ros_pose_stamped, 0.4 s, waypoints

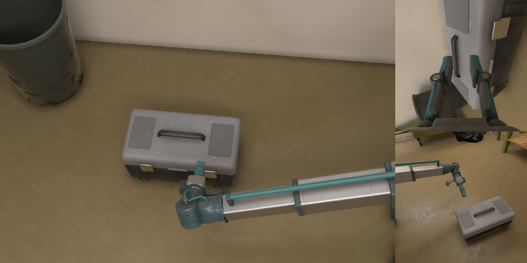R 870 -62 260, 0 -85 -52, 0 52 -85, 26. Camera 706 675 1808, 11 -49 -87, -99 -13 -5
pose: {position: {x: 0.8702, y: -0.0620, z: 0.2598}, orientation: {x: -0.001, y: -0.872, z: 0.489, w: 0.002}}
gripper: {position: 0.0258}

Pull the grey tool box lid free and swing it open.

pose: {position: {x: 0.9491, y: -0.0399, z: 0.1479}, orientation: {x: -0.001, y: -0.736, z: 0.677, w: -0.001}}
